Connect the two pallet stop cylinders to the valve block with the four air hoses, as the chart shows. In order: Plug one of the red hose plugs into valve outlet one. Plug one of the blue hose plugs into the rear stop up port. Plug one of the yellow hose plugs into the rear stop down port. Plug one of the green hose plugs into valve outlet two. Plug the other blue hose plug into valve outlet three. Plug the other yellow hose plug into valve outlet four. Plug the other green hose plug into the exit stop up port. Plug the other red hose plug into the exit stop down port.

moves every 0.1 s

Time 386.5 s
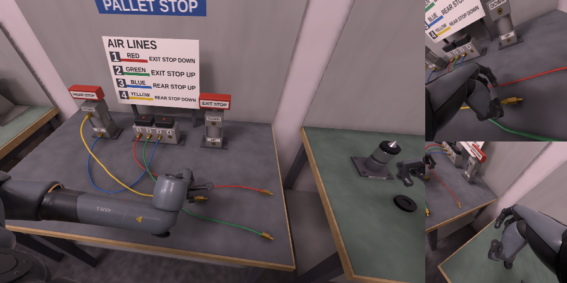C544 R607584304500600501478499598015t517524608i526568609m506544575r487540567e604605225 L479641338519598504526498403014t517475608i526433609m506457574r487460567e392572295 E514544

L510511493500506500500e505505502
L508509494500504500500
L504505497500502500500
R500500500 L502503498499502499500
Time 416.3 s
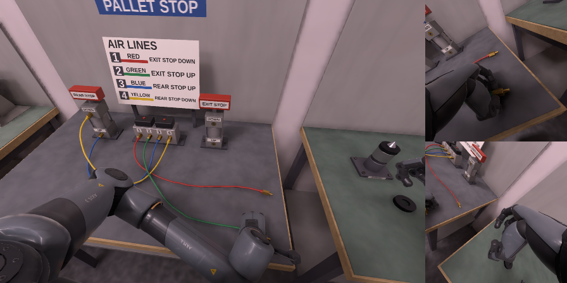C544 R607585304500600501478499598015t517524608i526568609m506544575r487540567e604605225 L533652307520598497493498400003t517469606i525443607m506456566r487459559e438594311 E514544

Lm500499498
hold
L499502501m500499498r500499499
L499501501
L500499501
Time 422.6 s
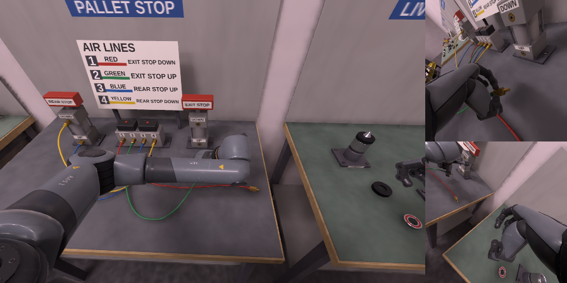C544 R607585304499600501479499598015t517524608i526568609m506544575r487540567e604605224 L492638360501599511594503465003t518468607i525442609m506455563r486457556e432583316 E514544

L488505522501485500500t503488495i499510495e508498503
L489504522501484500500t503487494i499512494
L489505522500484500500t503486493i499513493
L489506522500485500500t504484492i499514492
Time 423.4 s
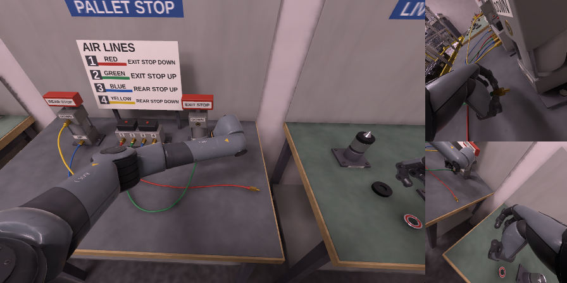C544 R607585304499600501479499598015t517524608i526568609m506544575r487540567e604605224 L484642378496599511600503509002t517468607i525443609m506455563r486457556e444583318 E514544

L495505513501491500500
L496504512501492500500
L497503510501493500500
L497502508501493500500
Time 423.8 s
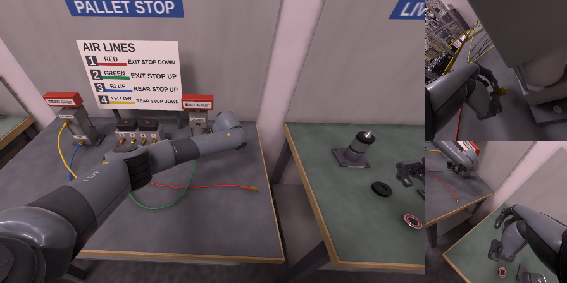C544 R607585304499600501479499598015t517524608i526568609m506544575r487540567e604605224 L483644382494599511598503521002t517468607i525443609m506455563r486457556e451582318 E514544

L498501507501495500500t504486494i499512493
L499501505501497500500t503491496i499508496
L499501504500497500500t503493497i499506497
L500501502
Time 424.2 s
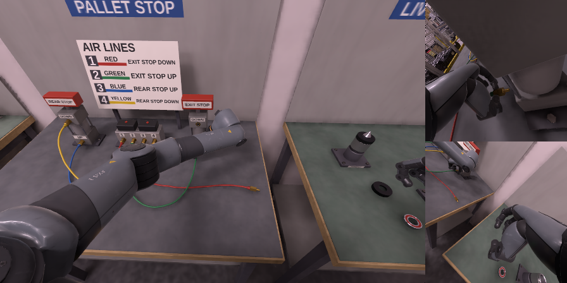C544 R607585304499600501479499598015t517524608i526568609m506544575r487540567e604605224 L483645385493599511596503527003t517468607i525442609m506455563r486457556e456581319 E514544

hold
L500500500
hold
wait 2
L501499501
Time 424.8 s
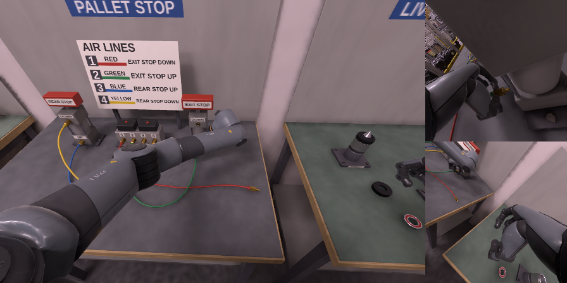C544 R607585304499600501479499598015t517524608i526568609m506544575r487540567e604605224 L483645385493599512596503527003t518468607i525442609m506455563r486457556e457581319 E514544

L501499502
L502499502500501500500
L503500502
L502500502
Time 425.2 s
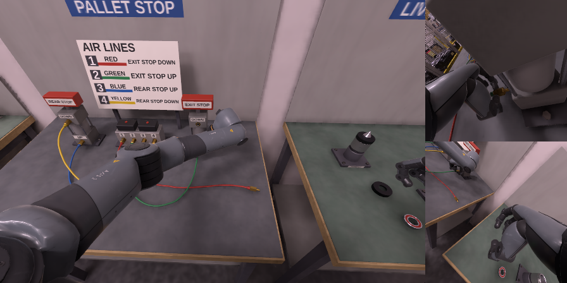C544 R607585304499600501479499598015t517524608i526568609m506544575r487540567e604605224 L484645386493599512597503526003t518468607i525442609m506455563r486457556e459580319 E514544

L501500502501501500500
L501500503
L501500503
L501499503
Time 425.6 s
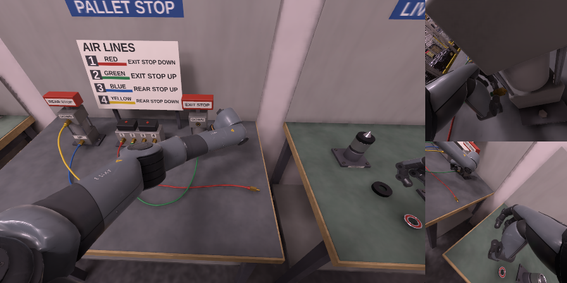C544 R607585304499600501479499598015t517524608i526568609m506544575r487540567e604605224 L484645387493599512597503525003t518468607i525442609m506455563r486457556e460580318 E514544

L500499503
L500500503
L500500503
L500499503
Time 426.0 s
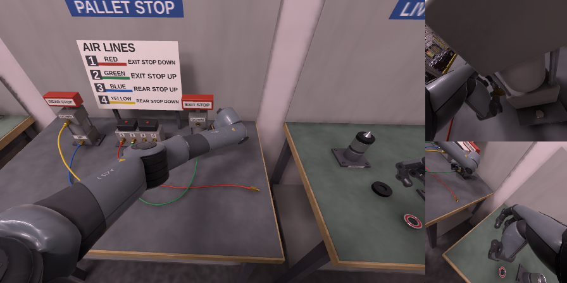C544 R607585304499600501479499598015t517524608i526568609m506544575r487540567e604605225 L484645388494599512597503525003t517468607i525442609m506455563r486457556e462579319 E514544

L500499504i499508496
L500499505t503490496i499510495
L501499505t504489495i499511494
L500500504t504488495i499512493
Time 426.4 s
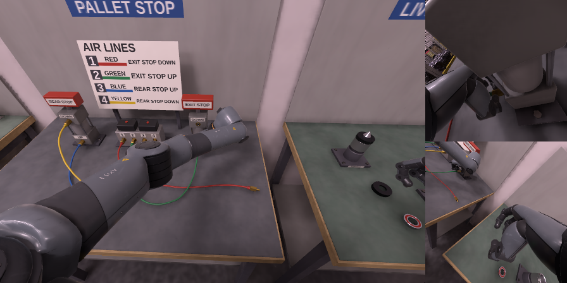C544 R607585304499600501479499598015t517524608i526568609m506544575r487540567e604605225 L484645389494599512597503525002t516467607i525443609m506455563r486457556e464579319 E514544

Lt505487494i499513492
Lt505486494i499515491
hold
hold
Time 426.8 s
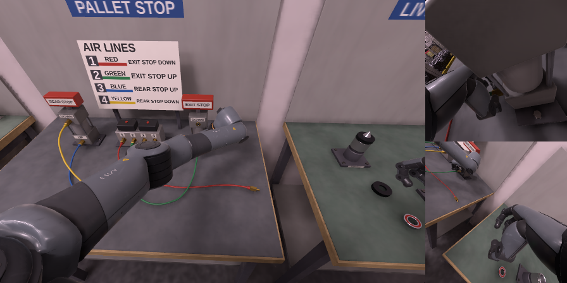C544 R607585304499600501479499598015t517524608i526568609m506544575r487540567e604605225 L484645389494599512597503525001t516466607i525443609m506455563r486457556e465579319 E514544

L500499502
L499499501
L499499501
L499499500
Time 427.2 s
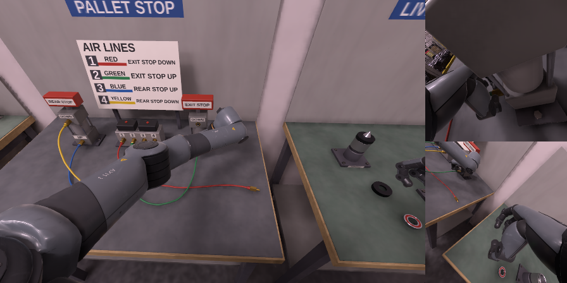C544 R607585304499600501479499598015t517524608i526568609m506544575r487540567e604605225 L484645389494599513597503525001t516466607i525443609m506455563r486457556e463579318 E514544

L499499501
hold
L499499502
hold
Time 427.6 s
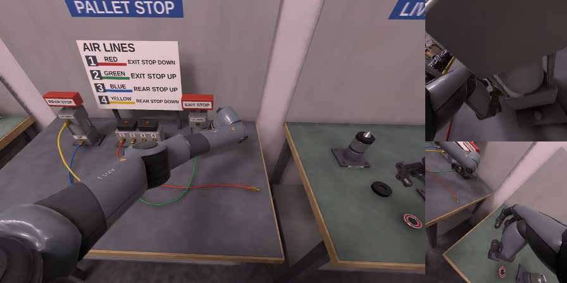C544 R607585304499600501479499598015t517524608i526568609m506544575r487540567e604605225 L484645389494599512597503525001t516466607i525443609m506455563r486457556e463579319 E514544

L500499503
L500500504
L500500505
L501499505
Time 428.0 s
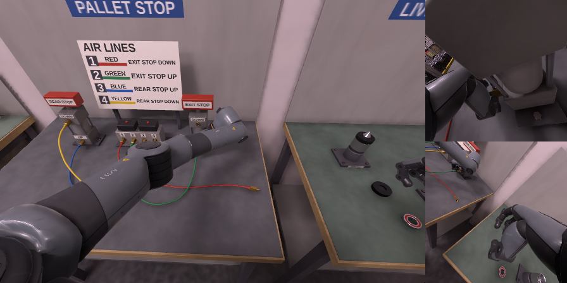C544 R607585304499600501479499598015t517524608i526568609m506544575r487540567e604605225 L484645390494599512597503525001t515466607i525443609m506455563r486457556e465579319 E514544

L500499505
hold
hold
L501499505500501500500
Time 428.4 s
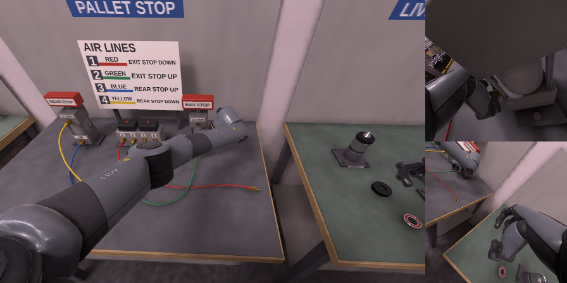C544 R607585304499600501479499598015t517524608i526568609m506544575r487540567e604605225 L484645390494599512597503525001t515466607i525443609m506455563r486457556e465578319 E514544

hold
hold
Lt508487493i499515490
hold
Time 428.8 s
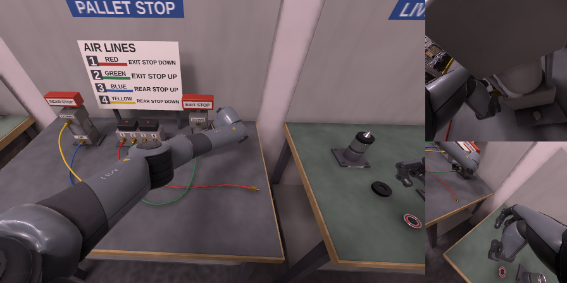C544 R607585304499600501479499598015t517524608i526568609m506544575r487540567e604605225 L484645390494599512597503525000t515466606i525443609m506455563r486457556e465578319 E514544

L501499504
L500499503
L499499502
L498499501500500500500
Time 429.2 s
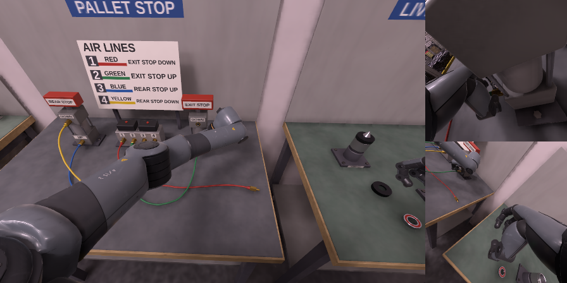C544 R607585304499600501479499598015t517524608i526568609m506544575r487540567e604605225 L484645389494599513597503525001t516466606i525443609m506455563r486457556e464579319 E514544

L499499500
L500499499
L500500499e497497502
L499500499
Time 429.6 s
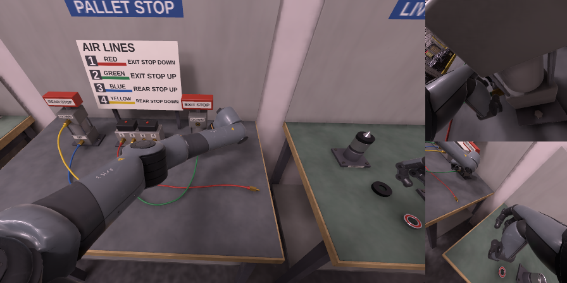C544 R607585304499600501479499598015t517524608i526568609m506544575r487540567e604605225 L484645389494599513597503525001t518467607i525443609m506455563r486457556e461579319 E514544

Lt505490496i499511493
Lt503495498i499507496
Lt503494498
hold
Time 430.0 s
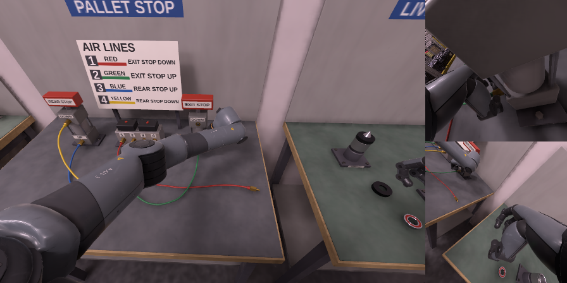C544 R607585304499600501479499598015t517524608i526568609m506544575r487540567e604605225 L484645389494599513597503525003t519469607i525443609m506455563r486457556e461578319 E514544

hold
L501500500
L502500500
L502501500
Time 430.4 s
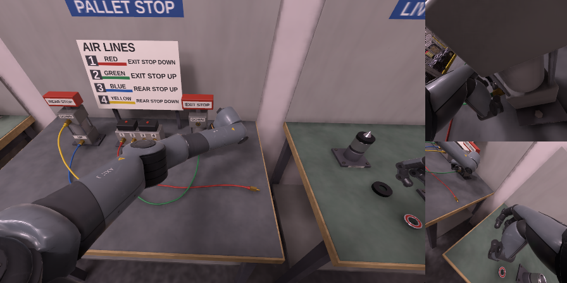C544 R607585304499600501479499598015t517524608i526568609m506544575r487540567e604605225 L484645389494599513597503525003t519469607i525443609m506455563r486457556e462578319 E514544

hold
L501500501
L500500502
hold
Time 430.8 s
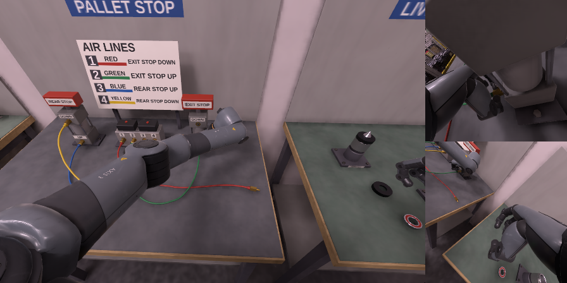C544 R607585304499600501479499598015t517524608i526568609m506544575r487540567e604605225 L484645389494599513597503525003t519469608i525443609m506455563r486457556e463578319 E514544

L500500501
L500500502
hold
L500500502t502491496i500508495
